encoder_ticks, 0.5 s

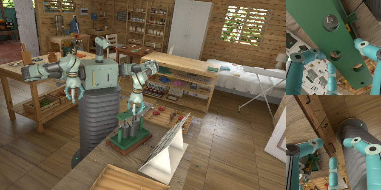R joints 115 54 -83 110 -121 142 23, 410 -285 328, 0 0 -100, -96 29 0, 46, tips 0 -31 147, 27 16 147, -27 15 146. L joints 114 15 -108 73 -96 104 -140, 562 68 247, -2 -1 -100, -95 -31 2, 48, tips 0 51 146, 12 -17 143, -19 -15 143. Torso joints 426. Base. Camera 1519 -488 910, -76 48 -43, 49 87 10
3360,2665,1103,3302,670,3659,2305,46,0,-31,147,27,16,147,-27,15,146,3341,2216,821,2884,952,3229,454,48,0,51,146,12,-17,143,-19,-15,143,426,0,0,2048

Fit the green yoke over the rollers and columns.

3360,2666,1104,3304,671,3659,2306,46,0,-31,147,27,16,147,-27,16,146,3299,2221,821,2894,945,3193,469,33,0,7,132,13,14,134,-19,10,136,427,0,0,2048
